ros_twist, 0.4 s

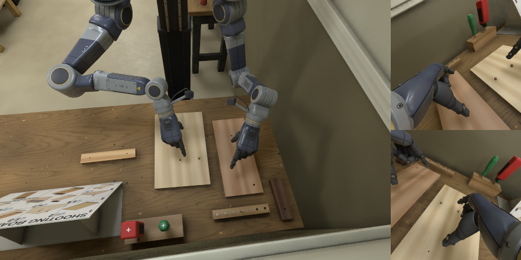R 485 -1 83, 0 28 -96, 100 1 0, 72, tips 15 -12 123, 15 106 124, 6 43 74, -10 40 66, -21 39 59. L 560 186 96, 11 -27 -96, -95 24 -18, 72, tips 15 12 123, 15 -105 124, 6 -44 75, -10 -40 66, -21 -39 60. Base. Camera 820 -2 819, -46 7 -89, 10 99 2

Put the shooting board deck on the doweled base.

right_twist: {linear: {x: 0.072, y: 0.217, z: -0.021}, angular: {x: 0.19, y: 0.01, z: -0.03}}
right_gripper: {position: 0.072}
right_thumb: {thumb_x: 0.000, thumb_y: 0.000, thumb_z: 0.000}
right_index: {index_x: 0.000, index_y: 0.000, index_z: 0.000}
right_middle: {middle_x: 0.000, middle_y: 0.000, middle_z: 0.000}
right_ring: {ring_x: 0.000, ring_y: 0.000, ring_z: 0.000}
right_little: {little_x: 0.000, little_y: 0.000, little_z: 0.000}
left_twist: {linear: {x: -0.056, y: 0.224, z: -0.039}, angular: {x: -0.01, y: 0.29, z: 0.49}}
left_gripper: {position: 0.072}
left_thumb: {thumb_x: 0.000, thumb_y: 0.000, thumb_z: 0.000}
left_index: {index_x: 0.000, index_y: 0.000, index_z: 0.000}
left_middle: {middle_x: 0.000, middle_y: 0.000, middle_z: 0.000}
left_ring: {ring_x: 0.000, ring_y: 0.000, ring_z: 0.000}
left_little: {little_x: 0.000, little_y: 0.000, little_z: 0.000}
cmd_vel: {linear: {x: 0.000, y: 0.000}, angular: {z: 0.000}}
